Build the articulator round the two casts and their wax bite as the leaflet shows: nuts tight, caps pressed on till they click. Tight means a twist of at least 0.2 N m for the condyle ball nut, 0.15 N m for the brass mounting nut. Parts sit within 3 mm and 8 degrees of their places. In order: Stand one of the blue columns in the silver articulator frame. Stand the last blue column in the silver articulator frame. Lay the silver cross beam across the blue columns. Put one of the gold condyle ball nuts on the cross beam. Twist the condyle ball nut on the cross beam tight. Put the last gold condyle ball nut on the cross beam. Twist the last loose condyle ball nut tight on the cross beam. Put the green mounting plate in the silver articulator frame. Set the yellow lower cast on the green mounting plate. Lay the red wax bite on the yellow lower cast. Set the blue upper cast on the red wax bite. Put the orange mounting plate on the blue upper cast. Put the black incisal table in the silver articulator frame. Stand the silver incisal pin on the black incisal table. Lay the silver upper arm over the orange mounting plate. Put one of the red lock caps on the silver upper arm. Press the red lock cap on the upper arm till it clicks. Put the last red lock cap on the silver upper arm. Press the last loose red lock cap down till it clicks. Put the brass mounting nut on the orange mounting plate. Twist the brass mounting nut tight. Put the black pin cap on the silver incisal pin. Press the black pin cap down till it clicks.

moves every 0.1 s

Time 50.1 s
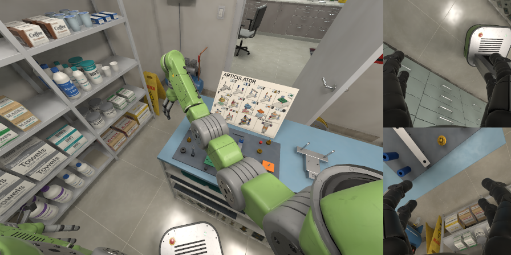C551 R480630384500600499419499441104t518440647i518560647m482560647r482440647e512589317 L376656251500600500599500517126t518574647i518426647m482426647r482574647e446621233 E490550

R520512514501466500500t500505500i500489500m500489500r500511500
R520513513501466500500t500505500i500489500m500489500r500511500
R519512512500466500500t500506500i500489500m500489500r500511500
R520513513500466500500t500507500i500489500m500489500r500511500
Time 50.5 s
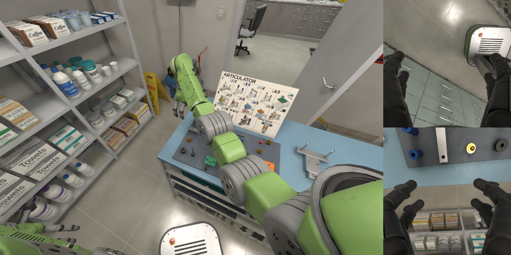C551 R489636390500600499460499409084t518447647i518547647m482547647r482453647e516589320 L376656251500600500599500517126t518574647i518426647m482426647r482574647e446621233 E490550

R520513513501467500500t500508500i500489500m500489500r500511500
R520513513501467500500t500508500i500489500m500489500r500511500
R520513513501466500500t500509500i500488500m500488500r500512500
R520514513501466501500t500509500i500490500m500490500r500510500
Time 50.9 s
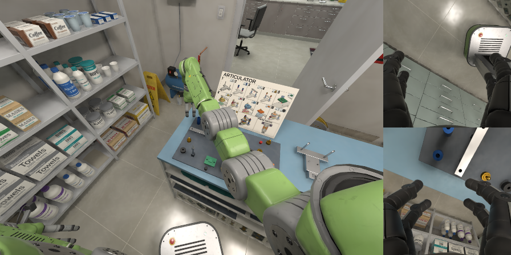C551 R497642396500600500510499400061t518457647i518534647m482534647r482466647e520587323 L376656251500600500599500517126t518574647i518426647m482426647r482574647e446621233 E490550

R518516512500468501500t500509500i500494500m500494500r500506500
R515517510501474500500t500511500i500496500m500496500r500504500
R511516506501482500500t500504499i500493498m500493498r500507498
R506511502501491500500t500513497i500479494m500479494r500521494
